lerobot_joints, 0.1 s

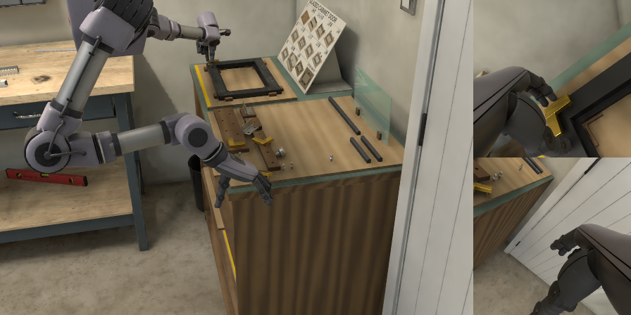R joints -42 14 136 0 -58 8, 257 -318 93, -1 -10 -100, 100 5 -2, 96, tips 15 -12 123, 26 105 124, 5 106 125, -16 106 122, -40 102 103. L joints 3 47 56 12 -59 81, 336 775 51, 0 0 -100, -2 -100 0, 61, tips 15 -9 124, 24 -85 126, 5 -85 125, -12 -42 60, -27 -38 55. Torso joints 598. Base. Camera 76 -1375 843, 14 85 -51, 98 -18 -4
{"right_j1.pos": -42.1, "right_j2.pos": 14.2, "right_j3.pos": 136.1, "right_j4.pos": 0.1, "right_j5.pos": -57.9, "right_j6.pos": 8.3, "right_grip.pos": 100, "right_thumb_x.pos": 15.0, "right_thumb_y.pos": -12.0, "right_thumb_z.pos": 123.1, "right_index_x.pos": 25.9, "right_index_y.pos": 105.4, "right_index_z.pos": 124.4, "right_middle_x.pos": 5.0, "right_middle_y.pos": 106.2, "right_middle_z.pos": 125.3, "right_ring_x.pos": -16.1, "right_ring_y.pos": 106.2, "right_ring_z.pos": 121.7, "right_little_x.pos": -39.7, "right_little_y.pos": 102.0, "right_little_z.pos": 103.2, "left_j1.pos": 3.0, "left_j2.pos": 47.3, "left_j3.pos": 56.3, "left_j4.pos": 11.8, "left_j5.pos": -58.7, "left_j6.pos": 80.9, "left_grip.pos": 64, "left_thumb_x.pos": 14.6, "left_thumb_y.pos": -8.5, "left_thumb_z.pos": 124.3, "left_index_x.pos": 23.9, "left_index_y.pos": -84.6, "left_index_z.pos": 125.5, "left_middle_x.pos": 5.0, "left_middle_y.pos": -84.6, "left_middle_z.pos": 125.1, "left_ring_x.pos": -11.6, "left_ring_y.pos": -41.8, "left_ring_z.pos": 59.9, "left_little_x.pos": -27.2, "left_little_y.pos": -38.2, "left_little_z.pos": 55.0, "t1.pos": 597.8, "forward.pos": 0.0, "left.pos": 0.0, "turn_left.pos": 0.0}

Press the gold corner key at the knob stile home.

{"right_j1.pos": -42.1, "right_j2.pos": 14.2, "right_j3.pos": 136.1, "right_j4.pos": 0.1, "right_j5.pos": -57.9, "right_j6.pos": 8.3, "right_grip.pos": 100, "right_thumb_x.pos": 15.0, "right_thumb_y.pos": -11.9, "right_thumb_z.pos": 123.1, "right_index_x.pos": 25.9, "right_index_y.pos": 105.4, "right_index_z.pos": 124.4, "right_middle_x.pos": 5.0, "right_middle_y.pos": 106.2, "right_middle_z.pos": 125.3, "right_ring_x.pos": -16.1, "right_ring_y.pos": 106.2, "right_ring_z.pos": 121.8, "right_little_x.pos": -39.7, "right_little_y.pos": 102.0, "right_little_z.pos": 103.2, "left_j1.pos": 3.0, "left_j2.pos": 47.4, "left_j3.pos": 56.3, "left_j4.pos": 11.9, "left_j5.pos": -58.8, "left_j6.pos": 80.9, "left_grip.pos": 63, "left_thumb_x.pos": 14.6, "left_thumb_y.pos": -9.5, "left_thumb_z.pos": 124.3, "left_index_x.pos": 24.2, "left_index_y.pos": -84.9, "left_index_z.pos": 125.5, "left_middle_x.pos": 5.0, "left_middle_y.pos": -85.2, "left_middle_z.pos": 125.1, "left_ring_x.pos": -11.6, "left_ring_y.pos": -40.8, "left_ring_z.pos": 64.9, "left_little_x.pos": -27.3, "left_little_y.pos": -37.4, "left_little_z.pos": 58.5, "t1.pos": 597.8, "forward.pos": 0.0, "left.pos": -0.2, "turn_left.pos": 0.0}
